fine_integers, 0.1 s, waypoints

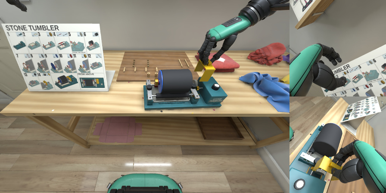R 552 -248 181, 0 1 -100, 2 100 1, 7, tips 15 34 124, 24 56 125, 6 57 125, -10 43 56, -22 42 51. L 573 336 353, 48 9 -87, -86 -15 -49, 38, tips 15 -20 125, 24 -73 125, 6 -73 125, -10 -40 66, -21 -39 59. Base. Head 0 34. Camera 200 0 376, 65 0 -76, 0 -100 0
55240,-24823,18071,390,31393,176,727,1472,3408,12410,2357,5616,12508,604,5654,12516,-998,4303,5599,-2191,4187,5056,57344,33554,35281,-20764,17376,-4488,3801,1482,-2032,12466,2369,-7338,12513,615,-7327,12535,-954,-4022,6638,-2102,-3883,5916,0,0,0,15,5997

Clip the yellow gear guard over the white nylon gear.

55040,-25023,16271,165,31457,157,0,1586,4714,12008,2280,4955,12329,594,5060,12265,-1015,4286,5589,-2137,4146,5082,57436,33542,35231,-20753,17431,-4516,3865,1467,-2038,12467,2367,-7343,12511,617,-7364,12529,-957,-4028,6639,-2080,-3876,5917,22,6,-4,7,5999
